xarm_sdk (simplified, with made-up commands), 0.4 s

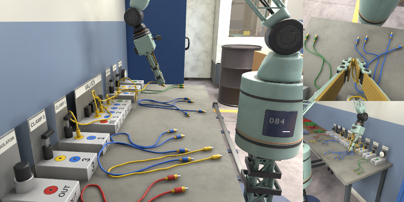R -81 -534 956, -8 37 -92, 99 9 -5, 12. Camera 1160 -372 1249, -94 -16 -31, -17 99 -1
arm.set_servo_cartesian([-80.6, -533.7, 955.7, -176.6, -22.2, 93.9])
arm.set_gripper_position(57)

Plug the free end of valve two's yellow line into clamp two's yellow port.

arm.set_servo_cartesian([-99.0, -550.9, 991.6, -174.7, -4.7, 95.3])
arm.set_gripper_position(0)
